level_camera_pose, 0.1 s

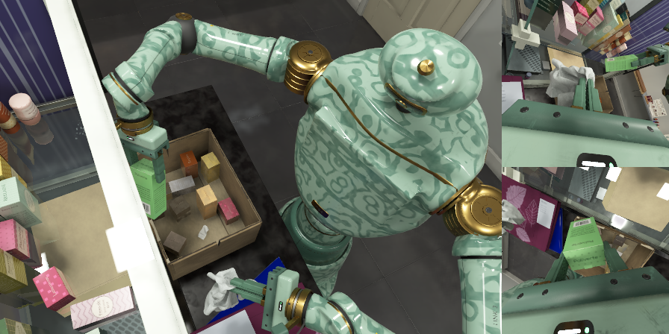R -149 723 392, 9 94 -33, -86 23 45, 60. L 58 758 157, -84 42 35, 5 -57 82, 3. Base. Camera 1171, 10 86 50, 99 -11 0
R463681348509594467414523545060 L515689289416542535505443582003 B500500500

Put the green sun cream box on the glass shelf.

R451680355512598486430518569050 L515689289416542535505443582005
